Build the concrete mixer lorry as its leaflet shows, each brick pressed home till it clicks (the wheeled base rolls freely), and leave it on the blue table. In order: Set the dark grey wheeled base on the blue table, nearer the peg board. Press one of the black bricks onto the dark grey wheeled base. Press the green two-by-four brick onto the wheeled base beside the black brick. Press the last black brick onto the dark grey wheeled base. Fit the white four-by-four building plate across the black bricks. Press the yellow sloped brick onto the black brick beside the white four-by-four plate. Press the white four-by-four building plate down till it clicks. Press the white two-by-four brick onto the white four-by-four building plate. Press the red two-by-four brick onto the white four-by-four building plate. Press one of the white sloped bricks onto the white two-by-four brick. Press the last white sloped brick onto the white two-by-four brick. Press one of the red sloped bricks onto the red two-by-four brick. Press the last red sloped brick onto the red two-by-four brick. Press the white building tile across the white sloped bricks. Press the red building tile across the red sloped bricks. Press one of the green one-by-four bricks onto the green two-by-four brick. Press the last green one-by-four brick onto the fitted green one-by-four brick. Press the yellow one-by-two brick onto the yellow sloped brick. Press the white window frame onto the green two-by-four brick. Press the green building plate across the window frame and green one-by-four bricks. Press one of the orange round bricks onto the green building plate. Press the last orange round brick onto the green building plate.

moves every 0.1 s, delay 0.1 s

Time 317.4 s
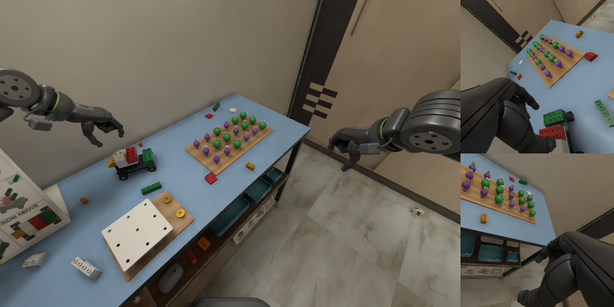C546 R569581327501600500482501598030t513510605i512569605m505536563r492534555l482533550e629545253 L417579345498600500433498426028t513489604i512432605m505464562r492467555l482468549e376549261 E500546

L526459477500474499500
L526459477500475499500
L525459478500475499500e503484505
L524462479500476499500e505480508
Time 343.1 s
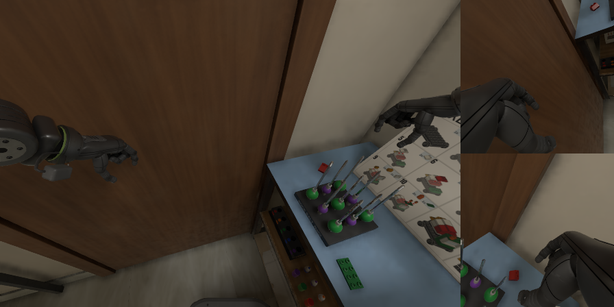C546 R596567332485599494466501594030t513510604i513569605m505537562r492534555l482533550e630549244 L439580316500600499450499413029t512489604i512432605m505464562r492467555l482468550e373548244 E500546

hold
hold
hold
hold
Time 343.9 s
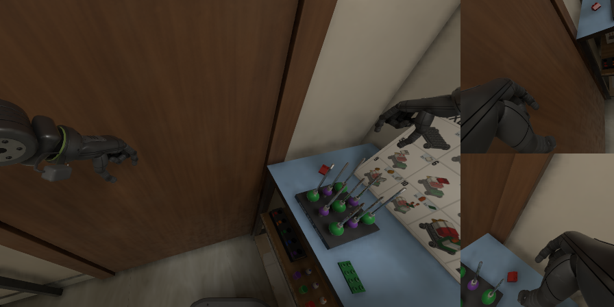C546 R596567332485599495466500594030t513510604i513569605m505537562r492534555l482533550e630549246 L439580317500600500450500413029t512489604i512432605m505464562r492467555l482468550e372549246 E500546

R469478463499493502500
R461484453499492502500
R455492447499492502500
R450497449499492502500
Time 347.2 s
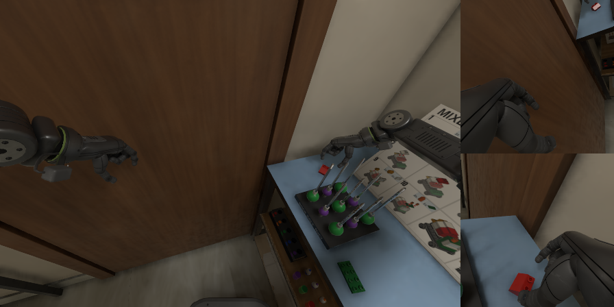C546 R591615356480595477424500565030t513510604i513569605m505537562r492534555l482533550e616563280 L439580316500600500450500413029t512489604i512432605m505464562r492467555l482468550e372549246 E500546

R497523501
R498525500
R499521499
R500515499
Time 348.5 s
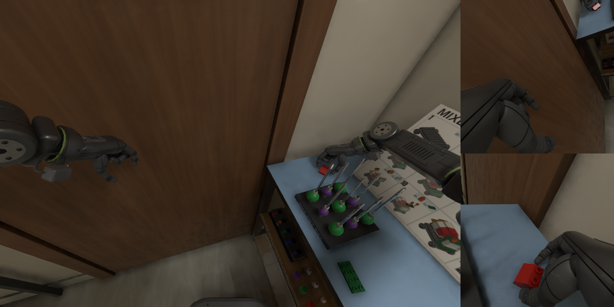C546 R590626356480595477424500565024t513514604i513564605m505537562r492534555l482533550e614567281 L439580316500600500450500413029t512489604i512432605m505464562r492467555l482468550e372549246 E500546

Rt500504500i500496500
Ri500496500
Rt500504500i500496500
Ri500496500
Rt500501500i500499500
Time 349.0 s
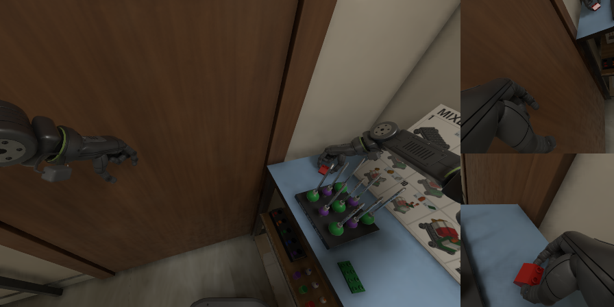C546 R590626356480595477424500565018t513518604i513560605m505537562r492534555l482533550e614567281 L439580316500600500450500413029t512489604i512432605m505464562r492467555l482468550e372549246 E500546

Rt500506499i500494499m500500499r500500499l500500499
Rt501511498i501489497m500500497r500500497l501500498
Rt501513497i502487496
Rt501514497i502486496m500500497l501501498
Rm500500497r500500498l501500498
Rr500500498
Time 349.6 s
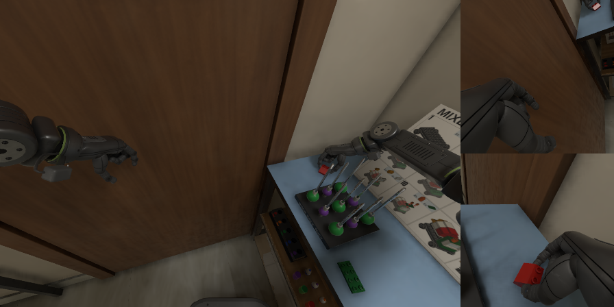C546 R590626356480595477424500565016t513519604i513558605m505537558r492534553l483533547e614567281 L439580316500600500450500413029t512489604i512432605m505464562r492467555l482468550e372549246 E500546

R500498499i501488497m500500497r500500498l500500498
R500495499
R500484500501500501500m500500498r500500498l500500498
R500466501501501502500m500500498r500500498l500500498
R500450503503502503500e508480494
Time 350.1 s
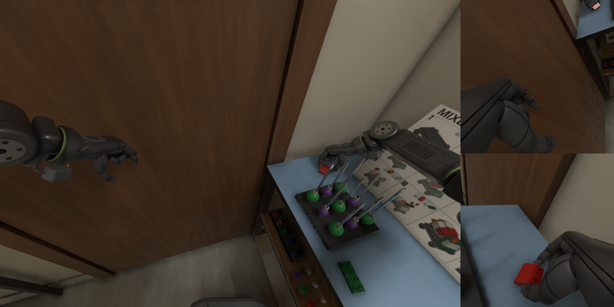C546 R590624356480595477424500565016t513519604i513558605m505537555r492534550l482533545e615566281 L439580316500600500450500413029t512489604i512432605m505464562r492467555l482468550e372549246 E500546

R500440505504503504500
R500439506505503505500i502487497m500501499r500501499l500501499
R500441506505504505500
R500445506505504506500
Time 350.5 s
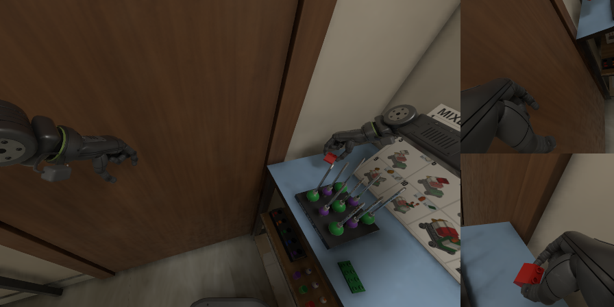C546 R590608358477595481426495567016t513519604i513558605m505537554r492534549l482533544e617560279 L439580316500600500450500413029t512489604i512432605m505464562r492467555l482468550e372549246 E500546

R500448505505503505500
R500451505504503505500r500501499l500501500
R500452505504503505500
R500460504504503504500
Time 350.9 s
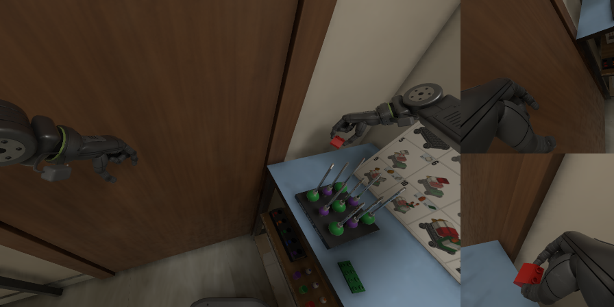C546 R590592360471595487429488569016t513519604i513558605m505538553r492535548l482534543e618556278 L439580316500600500450500413029t512489604i512432605m505464562r492467555l482468550e372549246 E500546

R500474502
R500487501
hold
hold
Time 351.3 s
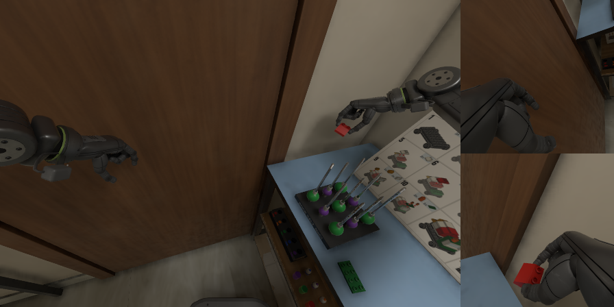C546 R590582361467594491431483571016t513519604i513558605m505538553r492535547l482535543e619554277 L439580316500600500450500413029t512489604i512432605m505464562r492467555l482468550e372549246 E500546

hold
hold
B498499496
B491498484
B481496468
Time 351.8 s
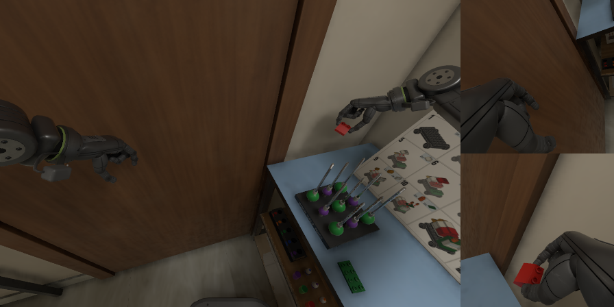C546 R590581362467594491431483571016t513519604i513558605m505538553r492535547l482535543e619554277 L439580316500600500450500413029t512489604i512432605m505464562r492467555l482468550e373549246 E500546

B472495452
B465494439
B461493431
B460493429
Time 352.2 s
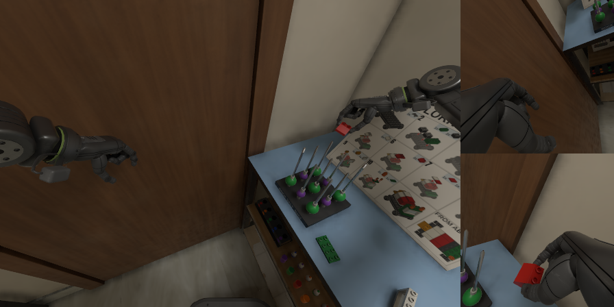C546 R590581361467594491431483571016t513519604i513558605m505538553r492535547l482535543e619554276 L439579316500600500450500413029t512489604i512432605m505464562r492467555l482468550e372549245 E500546

B461493432
B465494439
B472495450
B481496465
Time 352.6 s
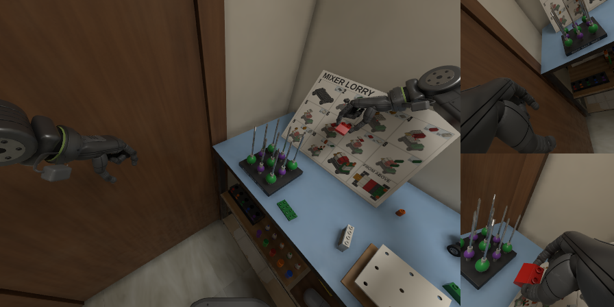C546 R589581362467594491431483571016t513519604i513558605m505538553r492535547l482535543e618554278 L439579317500600500450500413029t512489604i512432605m505464562r492467555l482468550e372549247 E500546

B490497483
B494497489
B491494480
B483488463
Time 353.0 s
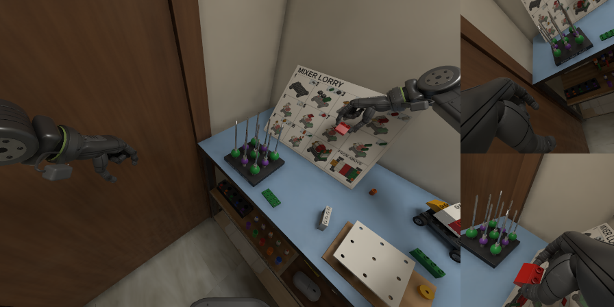C546 R590582362467594491431483571016t513519604i513558605m505538553r492535547l482535543e618554278 L439580317500600500451500413029t512489604i512432605m505464562r492467555l482468550e372548247 E500546

B474483448
B468480437
B465478431
B465478430
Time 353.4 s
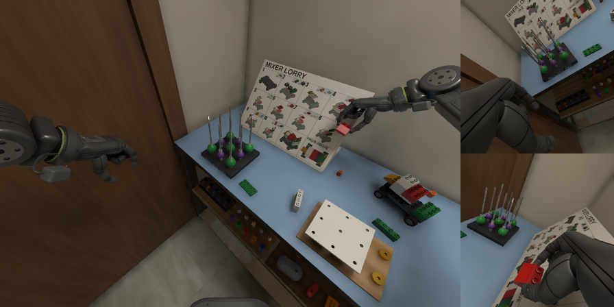C546 R590581361467594491431483571016t513519604i513558605m505538553r492535547l482535543e619554277 L439579316500600500450500413029t512489604i512432605m505464562r492467555l482468550e372549245 E500546

B467479433
B471482441
R498499499 B477485453
B485490469
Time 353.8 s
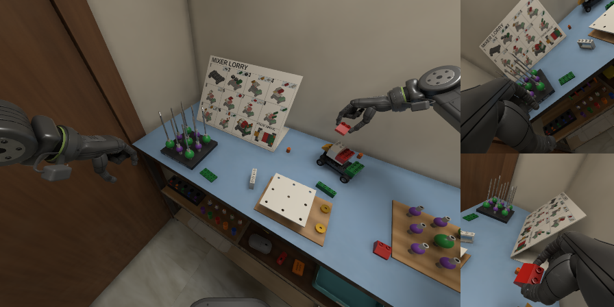C546 R589582362467594491431483571016t513519604i513558605m505538553r492535547l482535543e618554278 L439579317500600500450500413029t512489604i512432605m505464562r492467555l482468550e372549246 E500546

B494496486
hold
hold
hold
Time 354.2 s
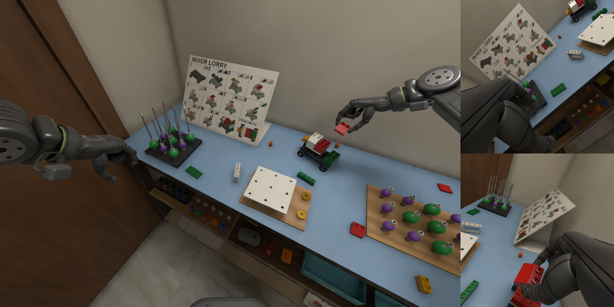C546 R589582362467594491431483571016t513519604i513558605m505538553r492535547l482535543e618554278 L438580317500600500451500413029t512489604i512432605m505464562r492467555l482468550e372549247 E500546

hold
hold
hold
hold
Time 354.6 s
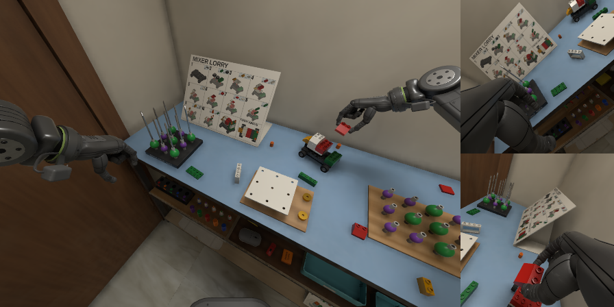C546 R590581362467594491431483571016t513519604i513558605m505538553r492535547l482535543e619554278 L439579316500600500450500413029t512489604i512432605m505464562r492467555l482468550e372549246 E500546

R499516504503502503500
R500531507506504506500
R501542510508506508500
R501543510509506508500
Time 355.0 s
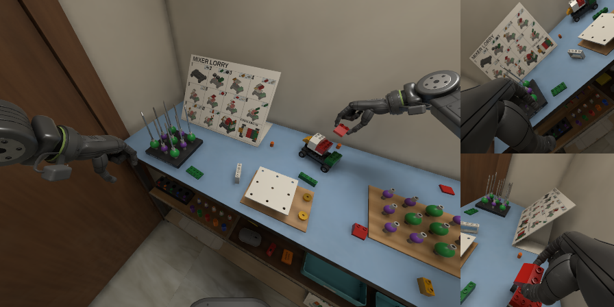C546 R589585363465593493433480571016t513519604i513558605m505538553r492535547l482535543e619556277 L439580316500600500450500413029t512489604i512432605m505464562r492467555l482468550e373549246 E500546

R501537509508506507500
R500531507507505505500
R500520504
hold
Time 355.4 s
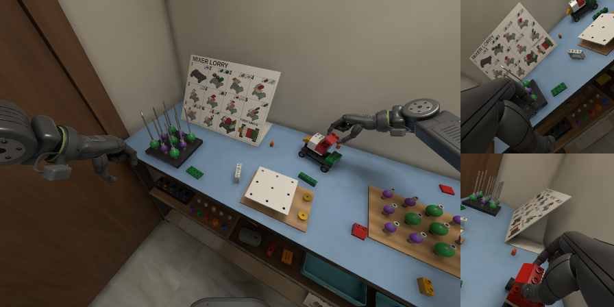C546 R589596366458591503439469573016t513519604i513558605m505538553r492535547l482535543e619562276 L439580316500600500450500413029t512489604i512432605m505464562r492467555l482468550e372549246 E500546

hold
hold
hold
R497503501500500501500
R496507503
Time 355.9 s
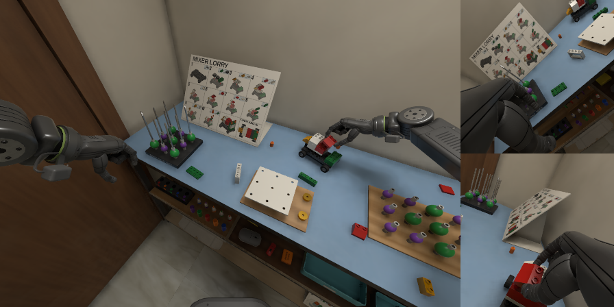C546 R589600367456590506441466573016t513519604i513558605m505538553r492535547l482535543e619564276 L439580316500600500450500413029t512489604i512432605m505464562r492467555l482468550e372549246 E500546

R495509504
R496509504
R497508502
R498506501
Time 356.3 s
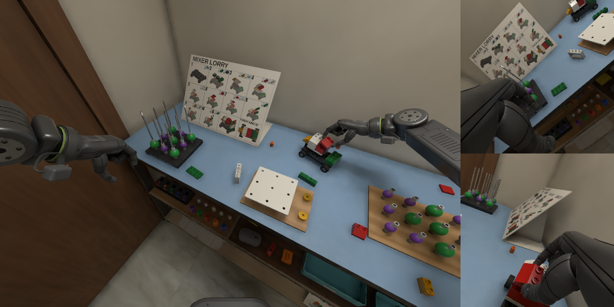C546 R588603368455589506441466573016t513519604i513558605m505538553r492535547l482535543e618565277 L439580316500600500450500413029t512489604i512432605m505464562r492467555l482468550e372549246 E500546

R499505500
hold
hold
hold
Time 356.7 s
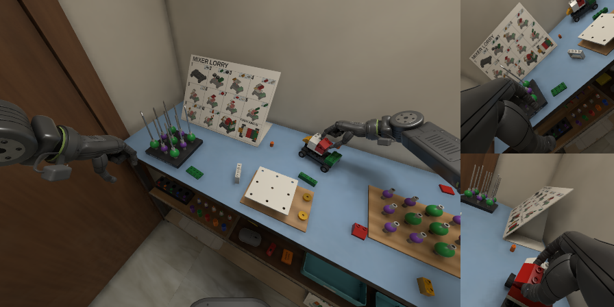C546 R588604369455589506441466573016t513519604i513558605m505538553r492535547l482535543e617566278 L439580316500600500450500413029t512489604i512432605m505464562r492467555l482468550e372549246 E500546

R500500498t501507499i501494499
Rt500499500i500499500
R501499498i500501500
R501496499t500498500i500501500
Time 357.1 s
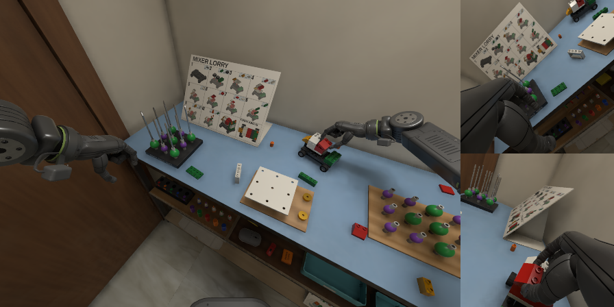C546 R588605369456589506441466573018t513518604i513559605m505538553r492535547l482535543e617566277 L439580316500600500450500413029t512489604i512432605m505464562r492467555l482468550e372549246 E500546

R500494499t500498500i500502500
R500492499t500497500i500503500
R500491499i500503500
R500490499i500503500m500499503r500500501l500500501
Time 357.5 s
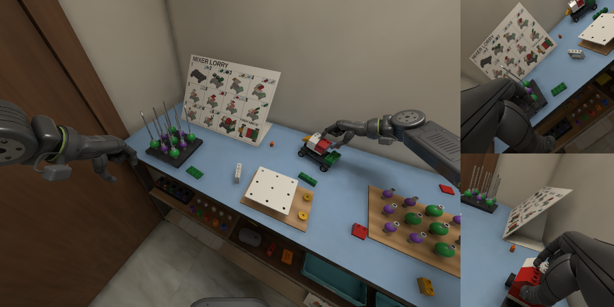C546 R588603369456589506441466573022t513515604i513562605m505538553r492535547l482535543e617566277 L439580316500600500450500413029t512489604i512432605m505464562r492467555l482468550e372549246 E500546

R500492499m500499506r500499505l501498503
Rm500498506l500498504
Rm500500505r500499503l500499502
Rm500500504r500500502l500500501
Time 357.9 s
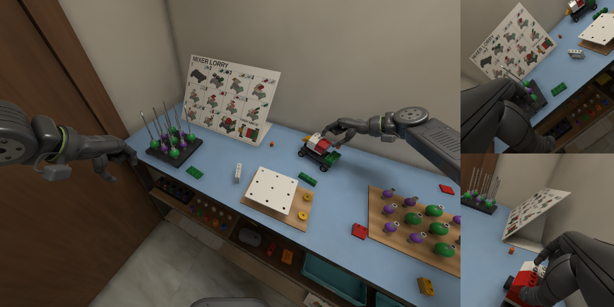C546 R588601369456589506441466573023t513514604i513564605m505536559r492534552l482533546e618565277 L439580316500600500450500413029t512489604i512432605m505464562r492467555l482468550e372549246 E500546

R499499499l500500501
Rr500500502
R500499498
R503499492r500500502l500500501e504496494
R505500486l501500503e508495489
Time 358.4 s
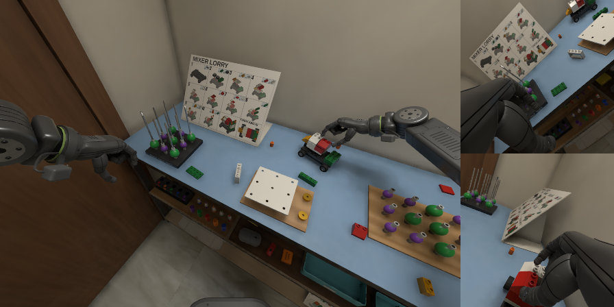C546 R588601369456589506441466573023t513514604i513564605m505536562r492534553l482533547e618565277 L439580316500600500450500413029t512489604i512432605m505464562r492467555l482468550e372549246 E500546

R505506487
R504512491
R501514495
R500513498r500499500
